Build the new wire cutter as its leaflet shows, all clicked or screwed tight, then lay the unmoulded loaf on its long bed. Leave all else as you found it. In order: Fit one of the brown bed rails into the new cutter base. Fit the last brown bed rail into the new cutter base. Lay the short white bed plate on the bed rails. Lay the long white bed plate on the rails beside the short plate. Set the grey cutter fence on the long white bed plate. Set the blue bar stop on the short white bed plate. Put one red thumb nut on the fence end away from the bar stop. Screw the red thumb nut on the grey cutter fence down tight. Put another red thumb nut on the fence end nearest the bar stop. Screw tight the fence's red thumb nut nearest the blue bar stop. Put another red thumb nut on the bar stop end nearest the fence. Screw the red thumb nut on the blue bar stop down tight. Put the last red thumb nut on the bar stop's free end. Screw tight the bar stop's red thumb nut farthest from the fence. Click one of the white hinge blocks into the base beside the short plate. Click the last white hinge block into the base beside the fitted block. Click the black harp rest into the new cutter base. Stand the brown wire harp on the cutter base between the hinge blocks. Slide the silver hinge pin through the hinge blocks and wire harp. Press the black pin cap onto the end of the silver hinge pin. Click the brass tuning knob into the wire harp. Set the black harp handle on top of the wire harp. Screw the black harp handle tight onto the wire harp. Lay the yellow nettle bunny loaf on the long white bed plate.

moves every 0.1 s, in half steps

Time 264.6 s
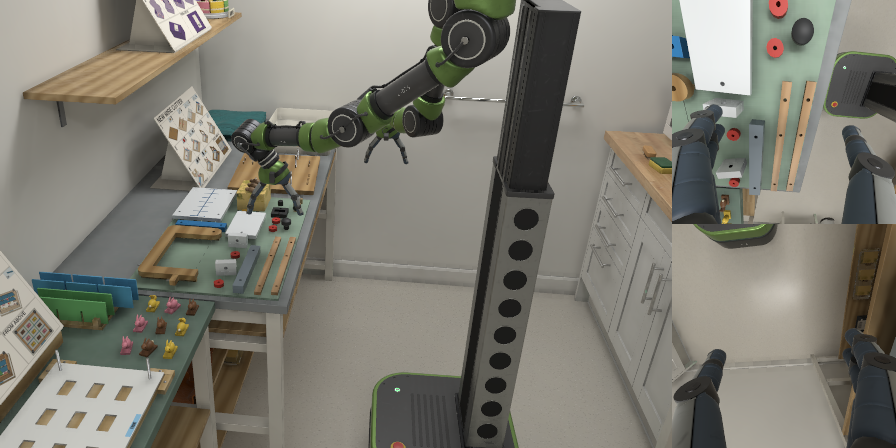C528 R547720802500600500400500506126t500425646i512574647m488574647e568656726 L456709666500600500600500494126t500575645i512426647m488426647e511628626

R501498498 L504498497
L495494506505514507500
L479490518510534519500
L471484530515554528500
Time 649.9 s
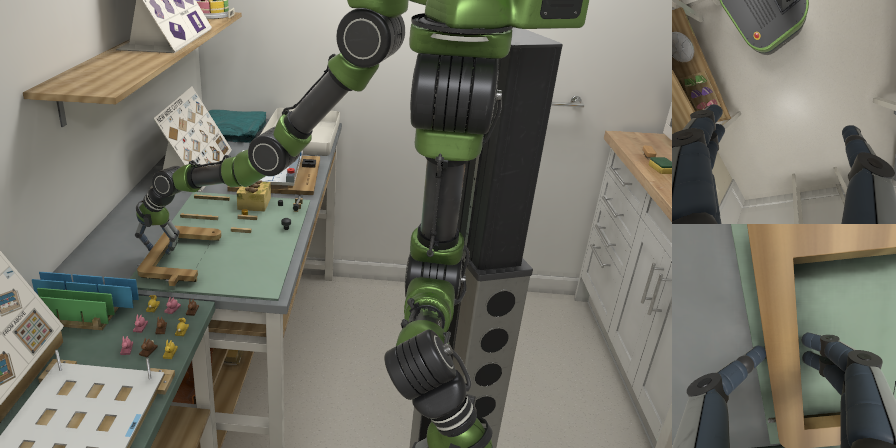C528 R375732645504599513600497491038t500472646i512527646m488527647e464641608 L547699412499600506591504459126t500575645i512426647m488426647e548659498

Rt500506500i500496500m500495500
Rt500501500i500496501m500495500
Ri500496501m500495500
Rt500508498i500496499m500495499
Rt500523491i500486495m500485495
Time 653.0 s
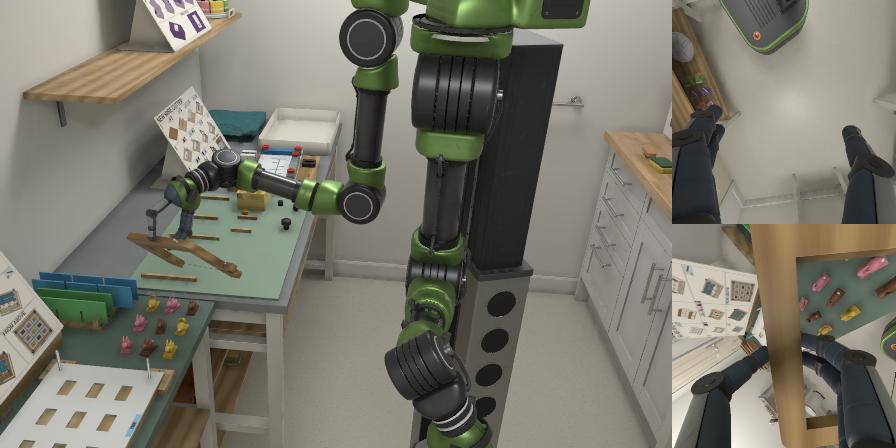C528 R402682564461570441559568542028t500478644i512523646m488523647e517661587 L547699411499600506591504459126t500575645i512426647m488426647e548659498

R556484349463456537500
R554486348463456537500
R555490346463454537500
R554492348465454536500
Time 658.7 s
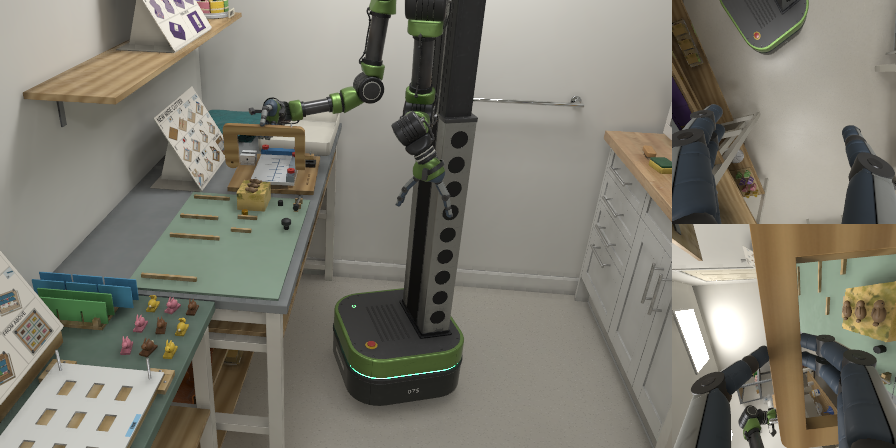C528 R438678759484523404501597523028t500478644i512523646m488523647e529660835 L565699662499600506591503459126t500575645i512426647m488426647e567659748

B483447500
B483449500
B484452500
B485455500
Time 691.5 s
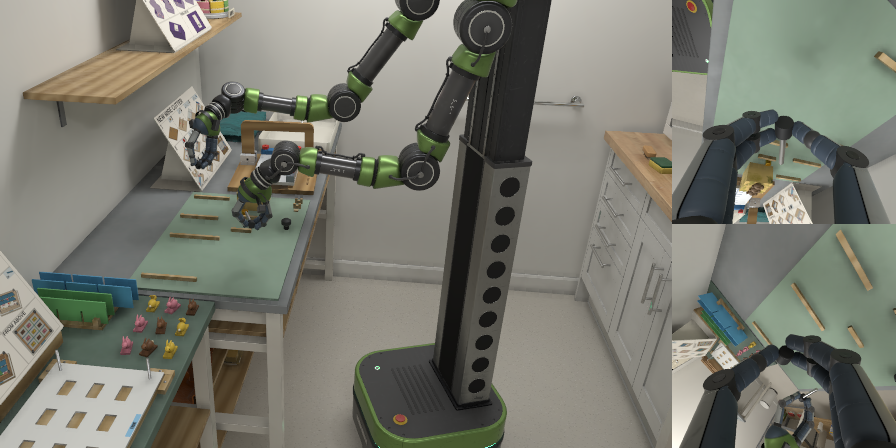C528 R397681686479585452557551564009t500486645i512511646m488514647e506646731 L443706638486596525404493471014t500516645i512485647m488485646e555656628

Rt500503499m500495498
Rt500506498i500498499m500493497
Rt500509497i500495499m500491497
Rm500491497
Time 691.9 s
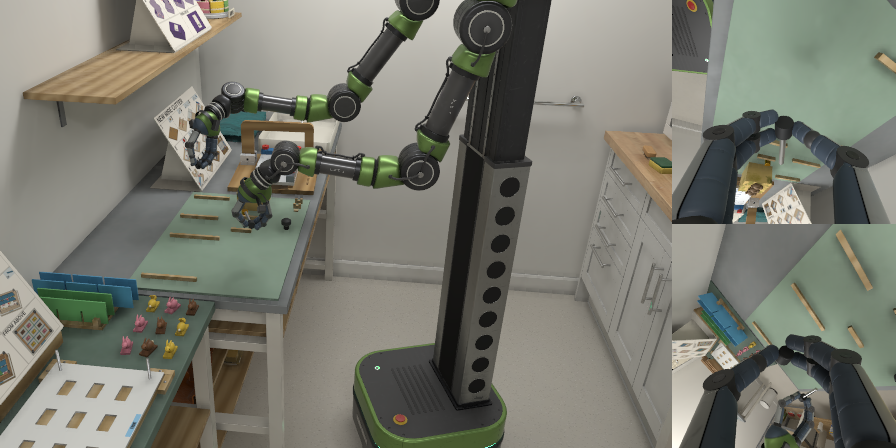C528 R397681686479585452557551564008t500487645i512509645m488514647e506646731 L443706638486596525405493471014t500516645i512485647m488485646e555656628

Ri500497499
Rt500505498i500501500m500492497 L502498501
Rt500503499m500493497
Rt500502499i500503501
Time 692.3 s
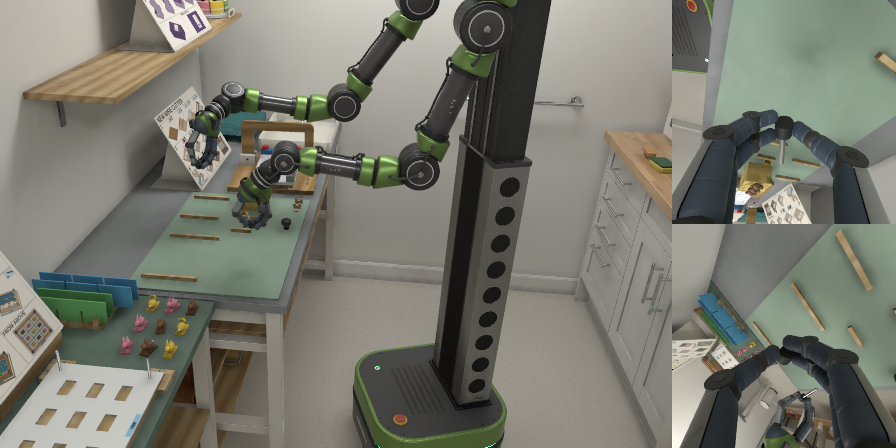C528 R397681686479585452557551564007t500488645i512508645m488515647e506646731 L443706638486596525405493471014t500516645i512485647m488485646e555656628

Rt500501500i500503501m500494498
Rt500501500
Rt500503499i500501500m500493498
Rt500504498
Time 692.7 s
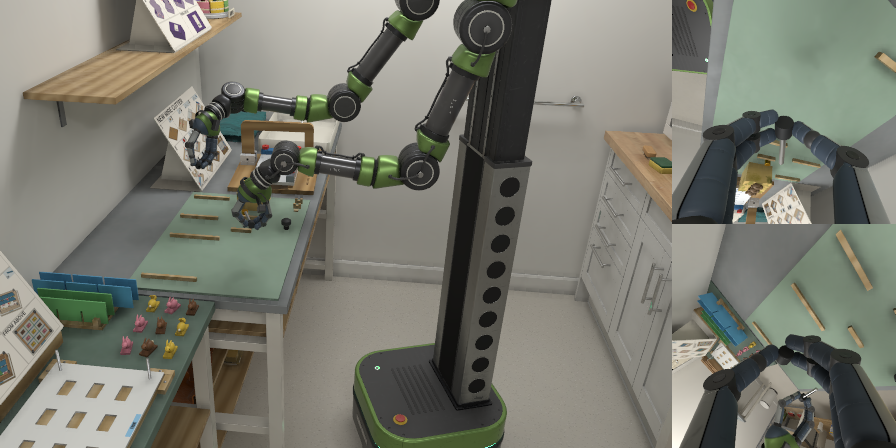C528 R397681686479585452557551564009t500486646i512510645m488514647e506646731 L443706638486596525405493471014t500516645i512485647m488485646e555656628

Rm500494498 B501495498
Rt500504499 B502487493
Rt500505498i500498500m500492497 B503478488
Rt500507497i500497499m500491496 B504469484
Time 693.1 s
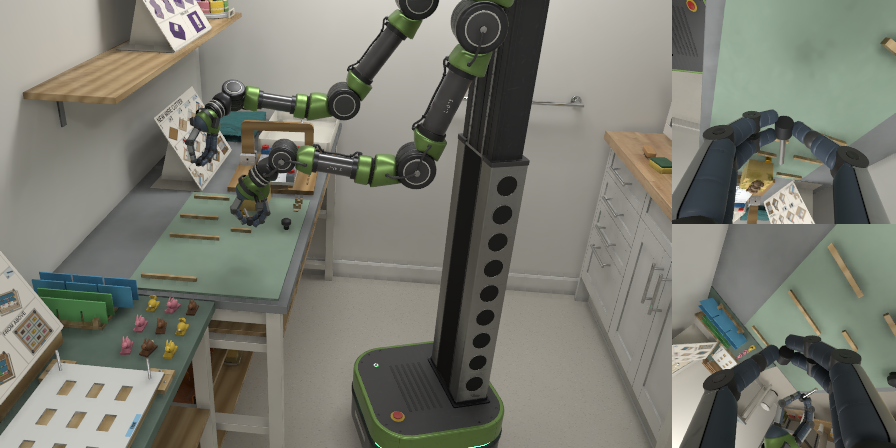C528 R396681693478585453558550564008t500486645i512510645m488514647e505646737 L440706644486596526404493473014t500516645i512485647m488485646e551656634

Rt500507498m500491497 B505461480
Rt500506498i500499500m500492497 B506454477
Rm500491497 B506449474
Rt500504498i500501500m500492497 B506444471
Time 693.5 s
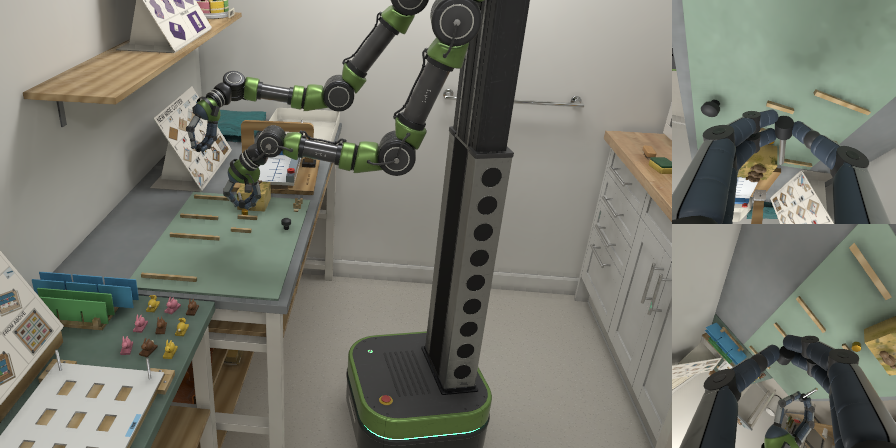C528 R389682726475585454563550559007t500487645i512508645m488514647e501645761 L430706674488596526402493479014t500516645i512485647m488485646e541656655

Rt500503499i500502500m500493497 L504498500 B507440468
Rt500502500i500502501m500494498 B507438467
Rm500493498 B507438467
Rt500506498i500499500m500492497 B507438468
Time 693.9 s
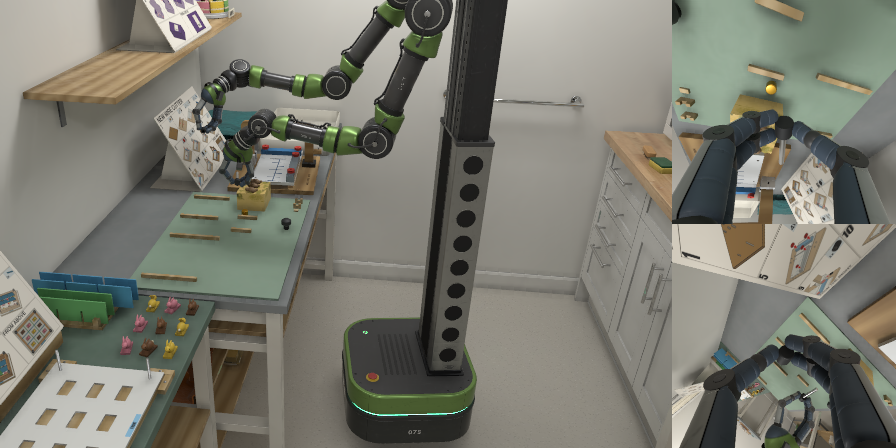C528 R385682771470585457568551553009t500486646i512510646m488514647e500646795 L421706715490596527401493489014t500516645i512485647m488485646e529656685

Rt500505498i500499500m500493498 B507439469
Rt500504498i500501500m500494498 B507443470
Rt500502499m500495498 B506448472
B506453475
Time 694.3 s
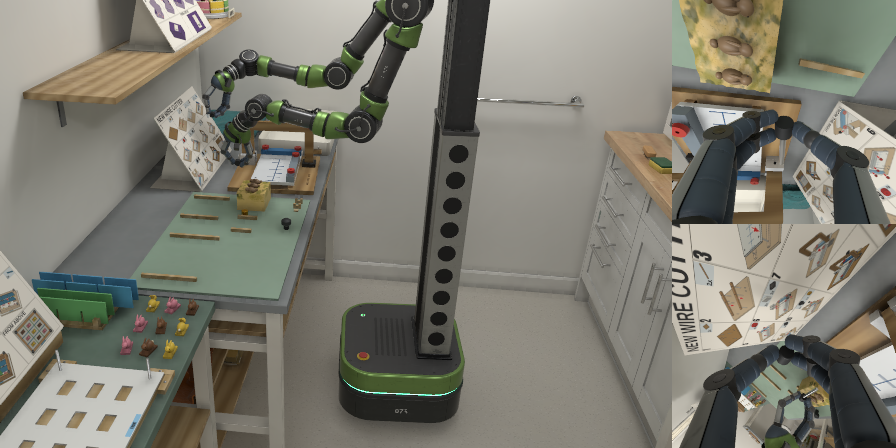C528 R385682814466585459573551546009t500486645i512510646m488514647e502646827 L416706755493596527400493498014t500516645i512485647m488485646e521656715

Rt500502500 B505459479
Rt500504499m500494498 B504467483
Rt500506498i500498500m500493498 B503476488
Rt500505498 B502485492
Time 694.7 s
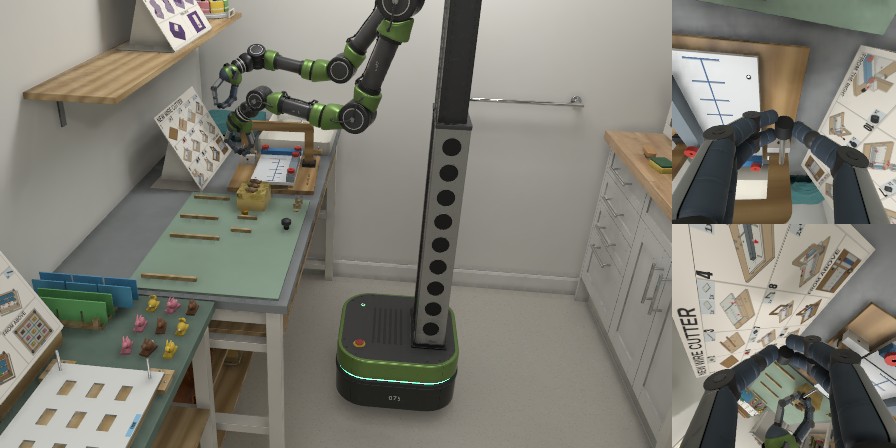C528 R387682839464585461575551542009t500486646i512510646m488514647e505646845 L415706779494596528400493504014t500516645i512485647m488485646e517656732

Rt500503499i500499500m500494498 Lt500486495i500514494
Rt500502499i500501500m500495498
Ri500502500
Rt500501500m500496499
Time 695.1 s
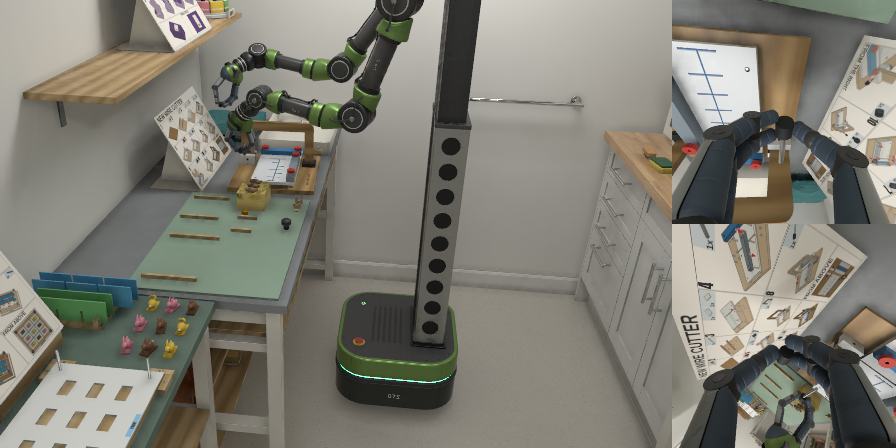C528 R387681840464585462575551542009t500486645i512510646m488514647e505646847 L415706780495596528400493504014t500516645i512486646m488486646e517656734

Rt500502499
Rt500504499i500499500m500494498
hold
hold
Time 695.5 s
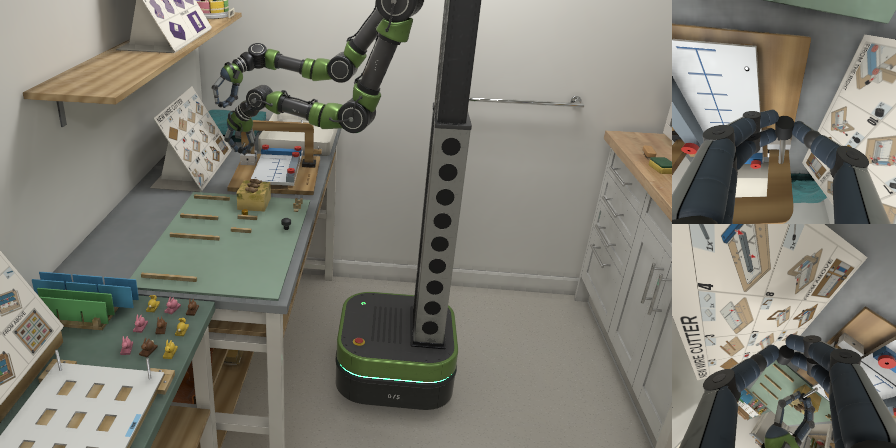C528 R387682841464585462576551542009t500486645i512510646m488514647e505646847 L414706781495596528400493504014t500516645i512486646m488486646e517656734

hold
Rt500503499i500501500m500495498
Rt500502499
Ri500502500m500496498
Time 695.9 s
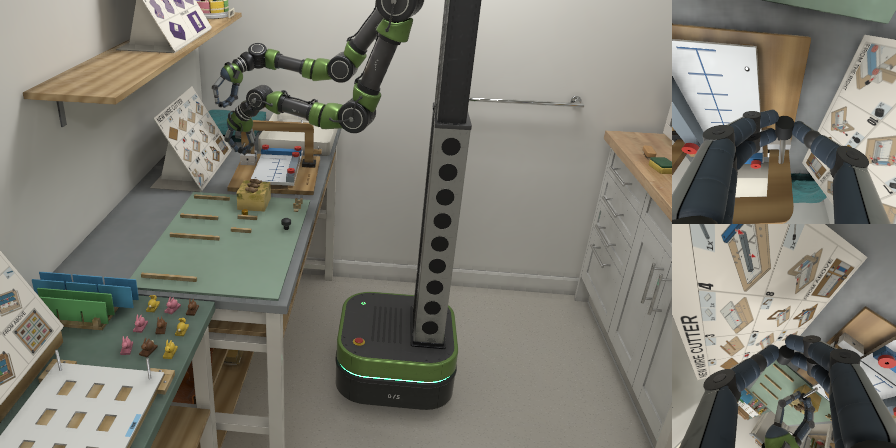C528 R387681841464585462575551542009t500486646i512510646m488514647e505646847 L415706780495596528400493504014t500516645i512486646m488486646e517656734

Rt500501500m500496499
Rt500503499i500500501m500495498 L503502499
Rt500506498i500497500m500493498 L500524496
Rt500507497i500497499 L500554491502502501500
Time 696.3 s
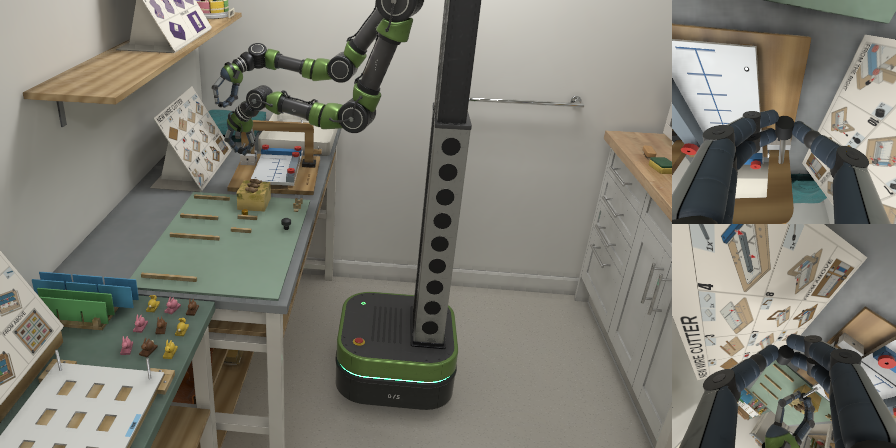C528 R387681841464585462576551542009t500486646i512511646m488514647e505646847 L414707780495596528400493504014t500516645i512486646m488486646e517656734

Rt500505498 L498586487502504501500
Rt500503499i500501500m500494498 L497602485502506501500
Rt500502500m500494498 L497594485502504501500
Rt500501500 L499574488
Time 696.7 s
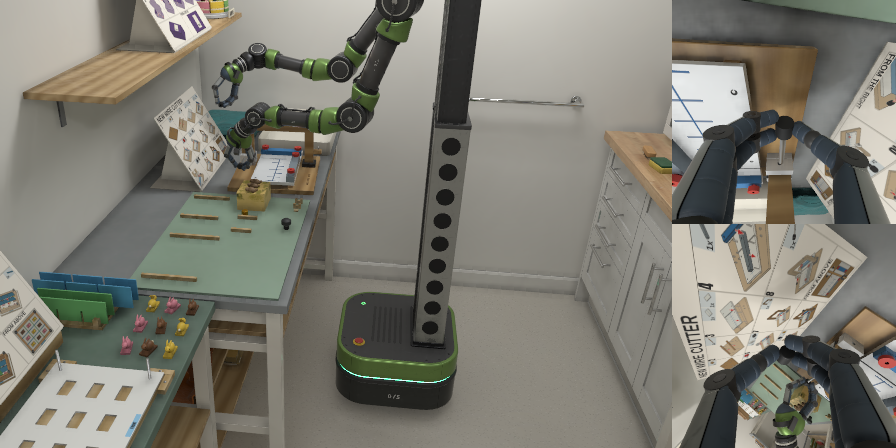C528 R387681841464585462576551542008t500487645i512510645m488515647e505646847 L414722778495596529400493507014t500516645i512486646m488486646e515655734

Rm500495498 L502544492502502501500
Ri500501500
Ri500502501m500496499
hold
